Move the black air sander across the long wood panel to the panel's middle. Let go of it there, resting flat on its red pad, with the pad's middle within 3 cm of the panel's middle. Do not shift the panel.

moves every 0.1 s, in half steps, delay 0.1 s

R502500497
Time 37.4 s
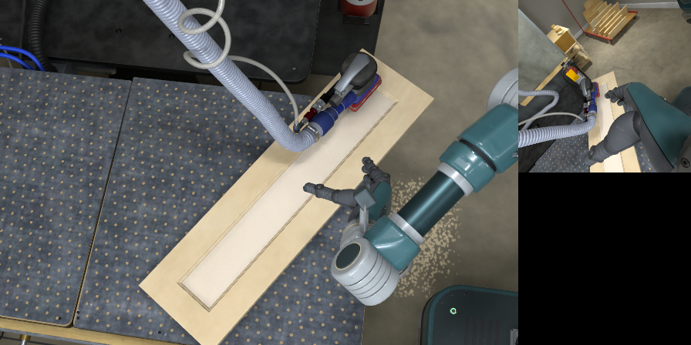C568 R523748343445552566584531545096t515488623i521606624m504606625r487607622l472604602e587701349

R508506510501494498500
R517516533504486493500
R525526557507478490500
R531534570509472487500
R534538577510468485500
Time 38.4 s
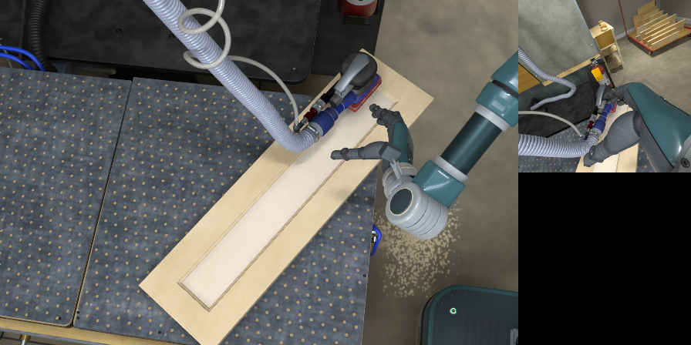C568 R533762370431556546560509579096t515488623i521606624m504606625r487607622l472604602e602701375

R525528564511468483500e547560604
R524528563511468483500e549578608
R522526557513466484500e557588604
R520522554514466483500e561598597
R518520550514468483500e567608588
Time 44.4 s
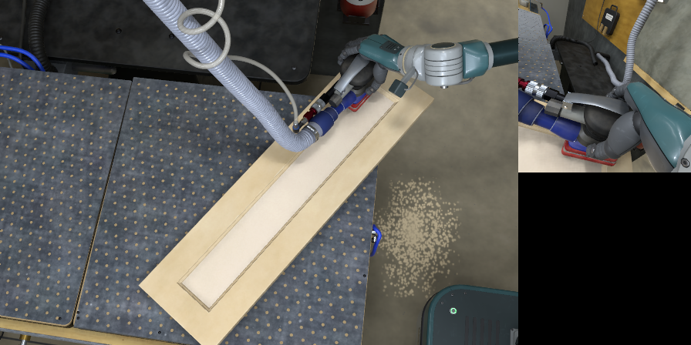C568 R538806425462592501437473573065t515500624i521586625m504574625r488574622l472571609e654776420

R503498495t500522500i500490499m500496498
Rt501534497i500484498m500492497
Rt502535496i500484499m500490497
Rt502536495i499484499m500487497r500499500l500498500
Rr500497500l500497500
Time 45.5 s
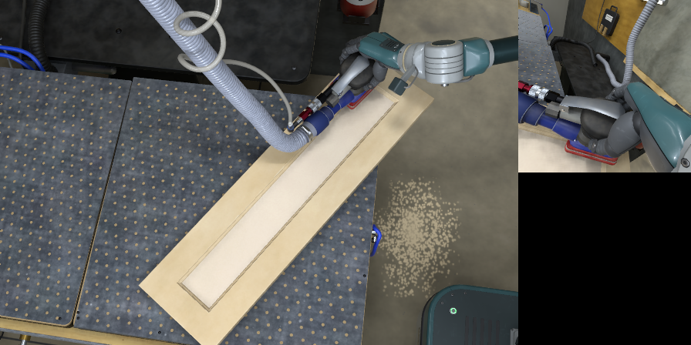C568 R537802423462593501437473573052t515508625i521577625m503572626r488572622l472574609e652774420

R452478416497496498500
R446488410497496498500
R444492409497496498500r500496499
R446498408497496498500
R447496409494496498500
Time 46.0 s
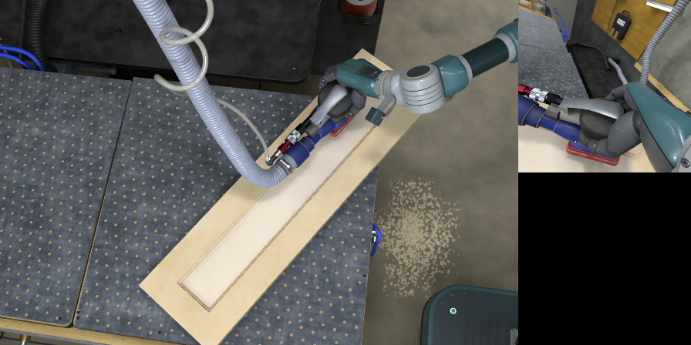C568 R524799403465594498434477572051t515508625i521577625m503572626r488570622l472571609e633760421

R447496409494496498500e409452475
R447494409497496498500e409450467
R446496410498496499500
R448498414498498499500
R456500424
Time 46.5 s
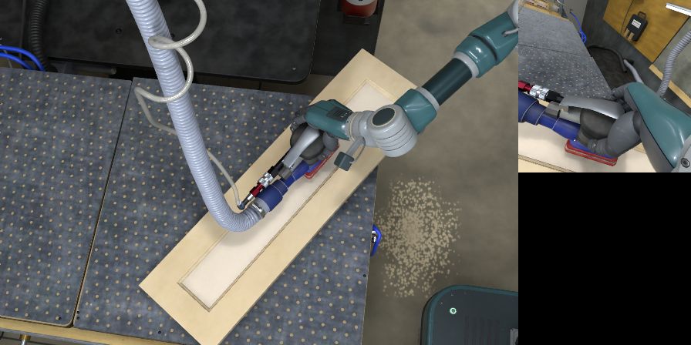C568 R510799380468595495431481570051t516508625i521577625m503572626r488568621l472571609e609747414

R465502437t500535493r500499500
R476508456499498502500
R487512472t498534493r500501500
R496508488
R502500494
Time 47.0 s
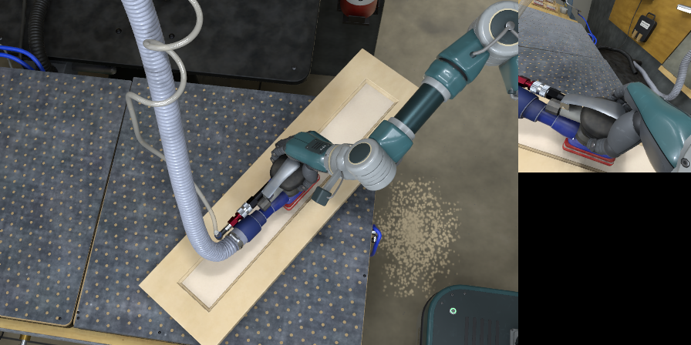C568 R501802366468594493431482570051t518508625i520577625m503572626r488567621l472571609e595744406

Rt497534493r500497500
hold
hold
Rr500502500
hold
R504500498497498501500
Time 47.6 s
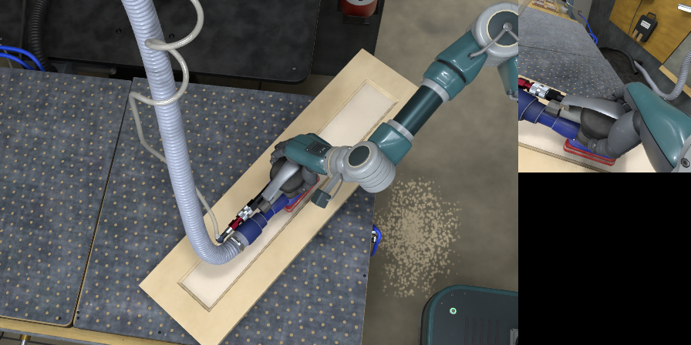C568 R501803365468594493431482570051t516508624i520577625m503572626r488568621l472571609e594745406

R506504499496496502500t497534494r500497499
R507508500493496503500
R507508500493496503500
R506510499
R504512498499498502500
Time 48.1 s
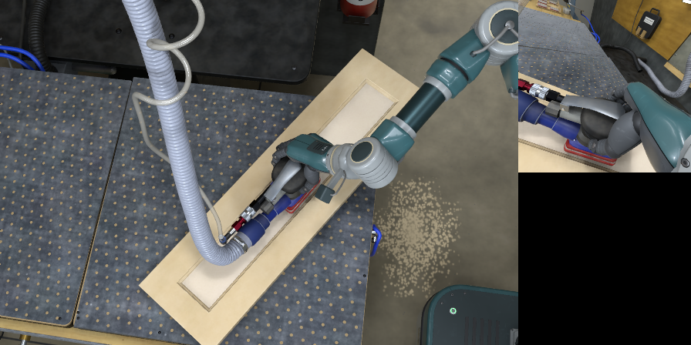C568 R502805366466593488430484570051t515508624i520577625m503572626r487567621l472571609e597747408

R502510497
R504508498
hold
hold
R501496498
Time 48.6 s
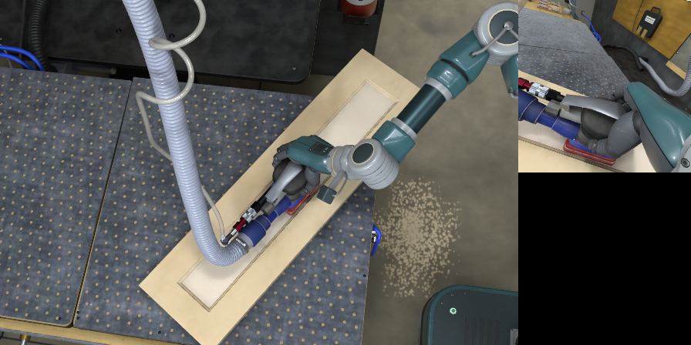C568 R502807366465593487430484570051t516508624i520577625m503572626r487567621l472571609e597748409

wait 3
R502496497
hold
hold
Rt496534494r500499500
hold
R501498498500500500500t497523498i500492500m501490497
Rt499505500i500498500m500497499r500499500
Rt500499500i500501500m500501500r500501500l500501500
Rt500499500i500501500m500501500r500502500l500502500
Rt500499500i500501500m500502500r500503500l500503500
Rt500499500i500502500m500502500r500503500l500503500
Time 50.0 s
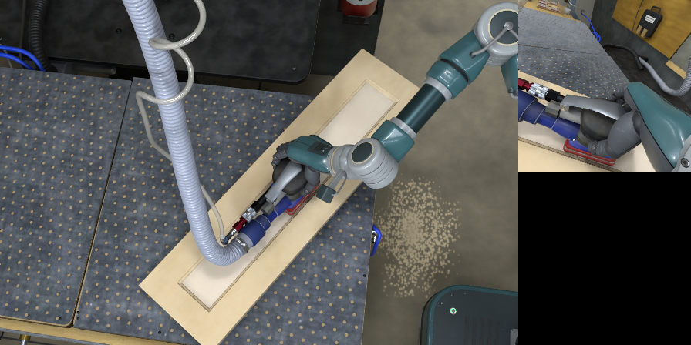C568 R502807366466593487430484570056t515505624i520579625m503573626r487569621l472573609e597748409

Rt500496500i500507500m500509500r500510500l500509500
Rt500492499i500514500m501516499r500520500l500518499
Rt500489499i501516500m501518499r500519501l500519497
Rt500488499i500513500m501519499r500518500l500516495
Rt500490499i500512499m500517500r500519500l500513494
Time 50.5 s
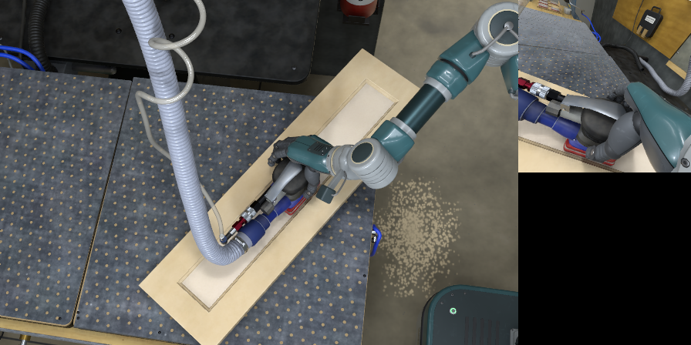C568 R502807366466593487430484570084t515495624i521596625m504592625r487590622l472594607e597748409

Ri500508499
Rt500498500
hold
hold
hold
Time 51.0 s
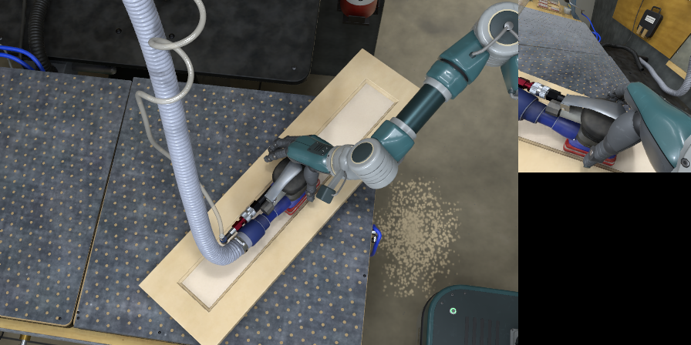C568 R502807366466593487430484570096t515487623i521606624m504606625r487607622l472604602e597748409

R502494497
R504476498
R504454498
R506426499
R512410500
R527400503
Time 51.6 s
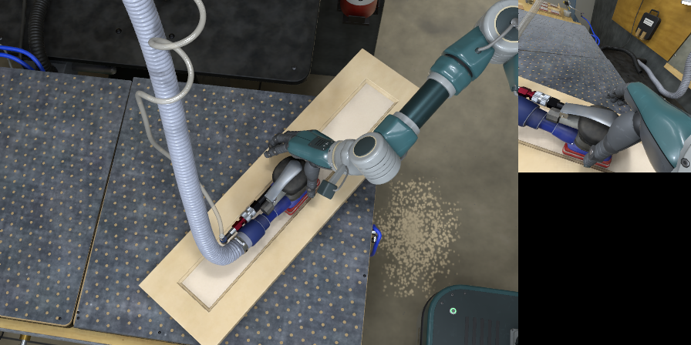C568 R502799366466593487430484570096t515487623i521606624m504606625r487607622l472604602e599746409

R546406503e546474513
R564422504e556480517
R573442502
R565460502
R549474501
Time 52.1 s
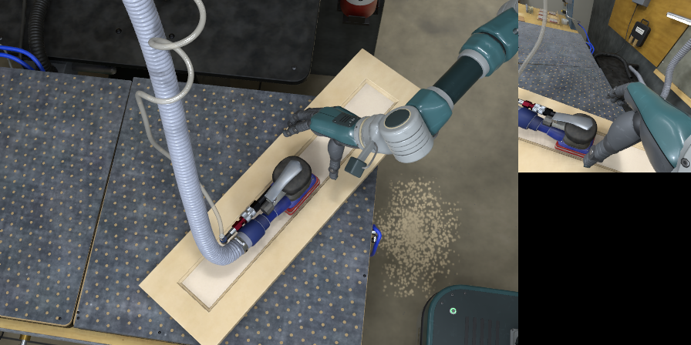C568 R514778367465593487430483570096t515487623i521606624m504606625r487607622l472604602e610740412

R527486499
hold
hold
hold
hold
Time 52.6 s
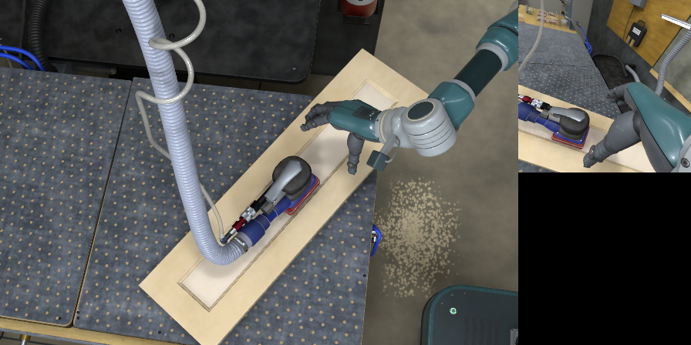C568 R520774368466593487430484570096t515487623i521606624m504606625r487607622l472604602e615741414

hold
hold
hold
hold
hold
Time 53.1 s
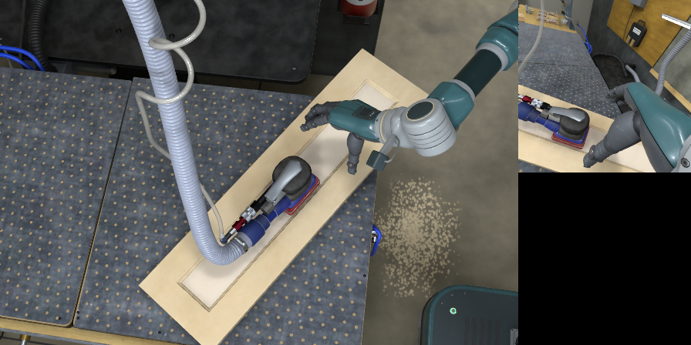C568 R520774368466593487430484570096t515487623i521606624m504606625r487607622l472604602e615741414

hold
hold
hold
hold
hold
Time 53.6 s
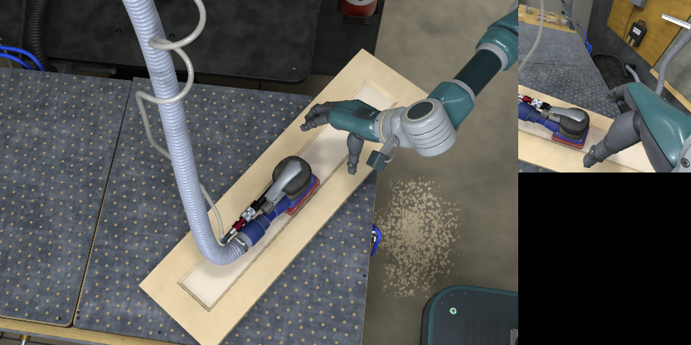C568 R520774368466593487430484570096t515487623i521606624m504606625r487607622l472604602e615741414

done
